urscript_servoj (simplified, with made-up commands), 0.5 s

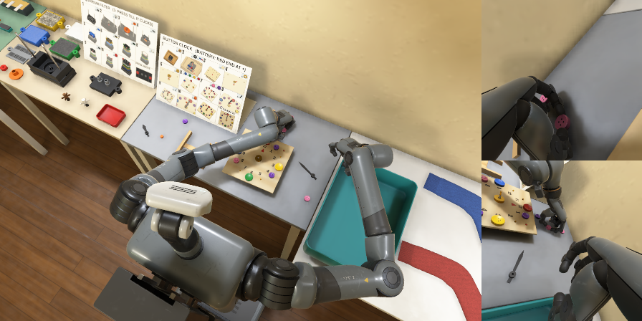R joints 39 63 -33 101 85 -64 -19, 611 -235 145, -1 -1 -100, 60 80 -1, 18, tips 17 22 108, 26 70 109, 6 44 75, -13 41 67. L joints 46 13 -43 61 24 -55 29, 715 33 1, 0 0 -100, -96 29 0, 9, tips 17 -28 107, 25 -62 109, 6 -45 64, -13 -42 57. Torso joints 608. Base. Camera -41 -221 1283, 38 24 -89, 48 -88 -4
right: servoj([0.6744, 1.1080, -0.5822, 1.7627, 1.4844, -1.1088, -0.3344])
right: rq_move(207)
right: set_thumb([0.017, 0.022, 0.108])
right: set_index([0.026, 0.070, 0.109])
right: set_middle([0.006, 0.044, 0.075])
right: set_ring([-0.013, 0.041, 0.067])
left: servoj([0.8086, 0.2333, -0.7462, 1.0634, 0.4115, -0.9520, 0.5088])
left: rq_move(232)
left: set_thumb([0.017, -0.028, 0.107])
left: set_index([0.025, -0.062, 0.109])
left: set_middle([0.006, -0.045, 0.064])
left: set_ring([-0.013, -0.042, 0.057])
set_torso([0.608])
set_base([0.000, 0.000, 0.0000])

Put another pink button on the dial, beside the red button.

right: servoj([0.6748, 1.1079, -0.5824, 1.7633, 1.4838, -1.1090, -0.3335])
right: rq_move(206)
right: set_middle([0.006, 0.044, 0.074])
right: set_ring([-0.013, 0.041, 0.066])
left: servoj([0.6472, 0.4026, -0.6515, 1.5522, 0.4095, -1.2256, 0.5267])
left: rq_move(255)
left: set_thumb([0.018, -0.031, 0.106])
left: set_index([0.024, -0.058, 0.107])
left: set_middle([0.006, -0.044, 0.064])
left: set_ring([-0.013, -0.041, 0.057])
set_base([0.000, 0.000, 0.0001])
